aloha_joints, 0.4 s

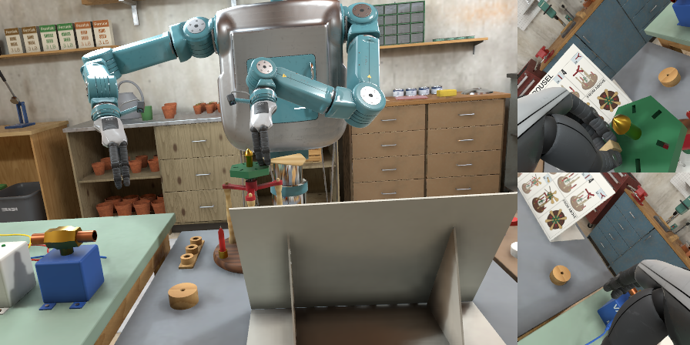R joints 41 77 -53 105 72 -42 7, 458 -379 243, 0 1 -100, 93 37 0, 96, tips 15 -12 123, 21 106 124, 4 106 125. L joints 45 -1 -70 105 2 -110 70, 394 -56 245, 2 5 -100, -100 -2 -2, 8, tips 16 -35 124, 21 -58 125, 5 -58 125. Torso joints 418. Base. Camera 1400 2 469, -97 -7 -25, -5 100 -8
[0.783, -0.020, -1.222, 1.828, 0.041, -1.912, 1.218, 0.08, 0.016, -0.035, 0.124, 0.021, -0.058, 0.125, 0.005, -0.058, 0.125, 0.714, 1.337, -0.923, 1.840, 1.253, -0.736, 0.121, 1.00, 0.015, -0.012, 0.123, 0.021, 0.106, 0.124, 0.004, 0.106, 0.125, 0.418, 0.000, 0.000, 0.000]

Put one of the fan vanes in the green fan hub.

[0.781, -0.020, -1.225, 1.828, 0.039, -1.912, 1.220, 0.10, 0.016, -0.034, 0.124, 0.021, -0.059, 0.124, 0.005, -0.059, 0.125, 0.714, 1.337, -0.923, 1.840, 1.253, -0.736, 0.121, 1.00, 0.015, -0.012, 0.123, 0.021, 0.106, 0.125, 0.004, 0.106, 0.125, 0.418, 0.000, 0.000, 0.000]
